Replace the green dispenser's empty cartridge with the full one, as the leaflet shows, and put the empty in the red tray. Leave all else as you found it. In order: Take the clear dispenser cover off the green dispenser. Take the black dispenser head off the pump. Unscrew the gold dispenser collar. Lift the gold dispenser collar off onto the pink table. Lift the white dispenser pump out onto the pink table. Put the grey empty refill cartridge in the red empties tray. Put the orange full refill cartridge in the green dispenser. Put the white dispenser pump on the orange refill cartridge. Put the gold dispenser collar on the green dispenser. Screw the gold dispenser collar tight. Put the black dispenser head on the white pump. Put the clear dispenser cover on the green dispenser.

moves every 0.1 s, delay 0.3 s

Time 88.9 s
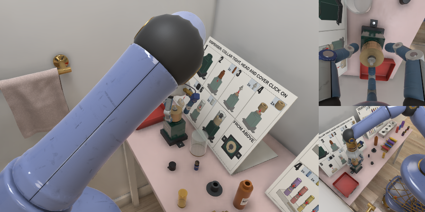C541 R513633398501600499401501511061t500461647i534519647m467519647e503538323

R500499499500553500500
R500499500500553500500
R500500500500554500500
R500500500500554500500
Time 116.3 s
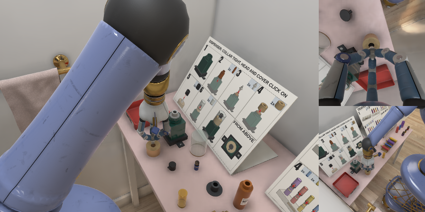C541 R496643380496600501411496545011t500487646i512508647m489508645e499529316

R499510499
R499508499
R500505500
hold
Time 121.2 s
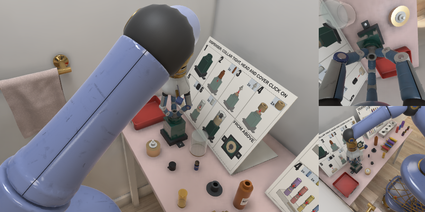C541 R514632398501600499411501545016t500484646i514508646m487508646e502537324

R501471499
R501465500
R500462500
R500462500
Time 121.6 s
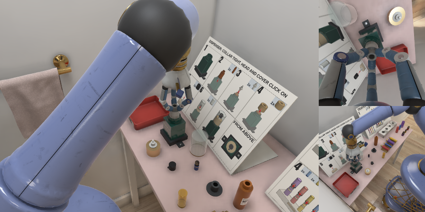C541 R514625398501600500411501545016t500484646i514508646m486508646e501534322

R500461500
R499463502
R495472505
R491483509499498500500
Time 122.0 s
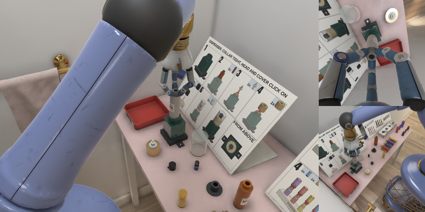C541 R514609398501600500411501545016t500484646i514508646m486508646e497529319

R484495516499497500500
R476504523500496500500
R469508530500495500500
R465508535500494500500
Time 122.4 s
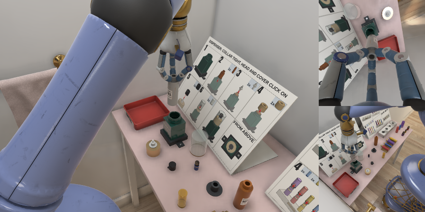C541 R511598400501600499410501544016t500484646i514508646m486508646e494527320

R465508536500494500500
R469509531501495500500
R477512522501497500500
R485517514501498500500
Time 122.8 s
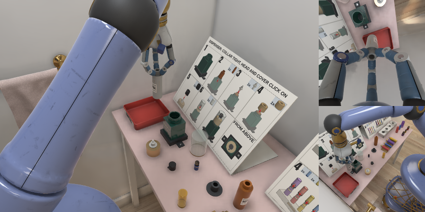C541 R497601414501600498407501536016t500484646i514508646m486508646e490532331

R492528507
R496538502e508512504
R499537500
R501529500
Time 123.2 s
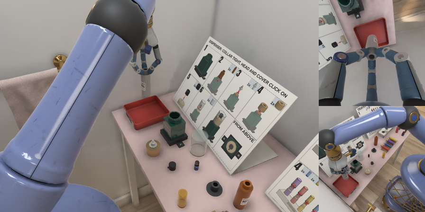C541 R488608422501600499405501532016t500484646i514508646m486508646e485539341

R500516500
hold
hold
hold
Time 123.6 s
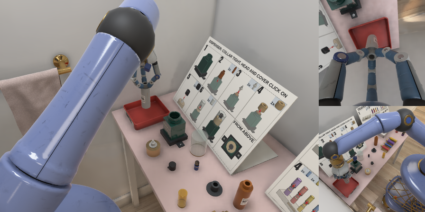C541 R488623423501600499405501532016t500484646i514508646m486508646e488544342

R500510499t500509495m509493495
R500520499
R501525501
R500524501
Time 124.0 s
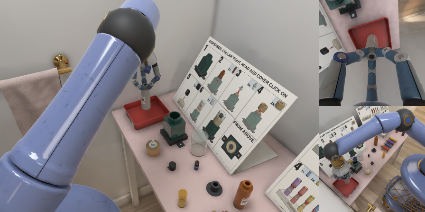C541 R488624422501600499405501532016t500484646i514508646m486508646e489544342

R499519501
R500511500
R500505500
hold
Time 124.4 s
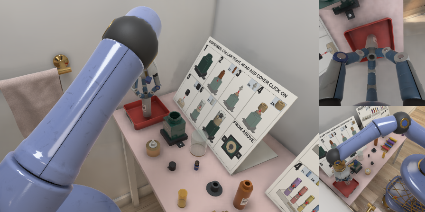C541 R488633423501600499405501532016t500484646i514508646m486507646e489547344

R500500499
hold
Rt500507497i493496497m508495496
Rt500502499i498499499m503498499
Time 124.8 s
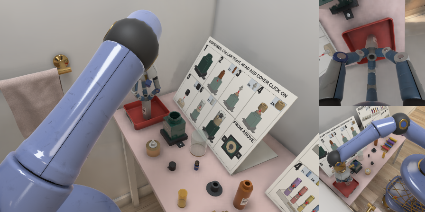C541 R488635423501600499405501532016t500484646i514508646m486507646e490549345

Rt500499500i501500500m499500500
Rt500499500i501501500m499501500
Rt500498500i501501500m498501500
Rt500498500i502501500m498501500
Rt500494500i506503500m494503500
Rt500490500i511506500m489507500
Ri509505500m491506500
Ri506504501
